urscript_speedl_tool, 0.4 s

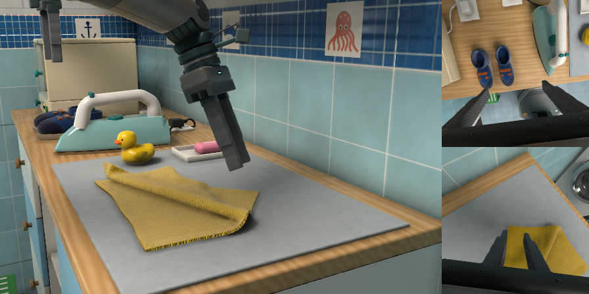R 28 220 778, 35 92 -17, -31 -6 -95, 39. L -443 66 1247, 0 100 0, 45 0 -89, 128. Camera 287, 0 25 97, 100 1 0

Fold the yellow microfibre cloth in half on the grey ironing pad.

speedl(in_tool([0.003, 0.000, 0.002, 0.00, 0.00, 0.00]), a=5) # right
rq_move(177) # right
speedl(in_tool([0.000, 0.000, 0.000, 0.00, 0.00, 0.00]), a=5) # left
rq_move(0) # left
